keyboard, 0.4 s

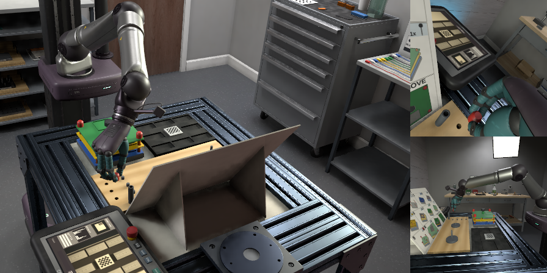R -169 703 893, 9 99 -11, -56 -4 -83, 11, tips 15 34 124, 24 60 126, 7 61 125, -10 42 56, -22 41 51. Base. Camera 1643, 5 53 84, 100 -9 0

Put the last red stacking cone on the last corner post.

> a2 r24 w43 x11
